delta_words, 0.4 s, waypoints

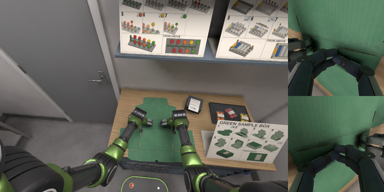R 143 924 413, -57 81 16, -82 -56 -7, 0, tips 0 -1 139, 12 6 142, -12 6 142. L 41 924 416, 58 81 12, -82 56 13, 0, tips 0 1 139, 12 -6 143, -12 -6 143. Base. Head 5 53. Camera 1832, 0 80 60, 100 0 0

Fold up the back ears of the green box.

R right 25 up 37 near 1 cw 1 tipright 5 open 21t500482507i500512504m500512504 L left 26 up 36 away 1 ccw 1 tipleft 5 open 21t500519507i500488504m500488504 B500500500
